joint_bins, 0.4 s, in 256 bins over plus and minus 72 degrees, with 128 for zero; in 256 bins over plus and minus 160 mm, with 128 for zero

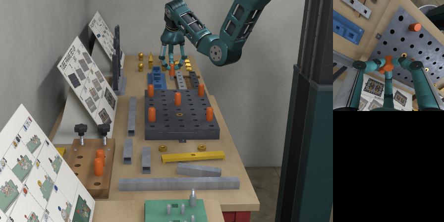R joints 50 19 102 -21 -88 -150, 333 -366 115, 0 1 -100, -8 100 1, 18, tips 0 -17 151, 15 8 151, -15 9 151. Torso joints 777. Base. Camera 425 1305 599, -4 -93 -37, -100 4 1

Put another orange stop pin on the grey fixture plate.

133 127 112 126 144 135 6 128 128 128 128 128 128 128 128 128 128 128 128 128
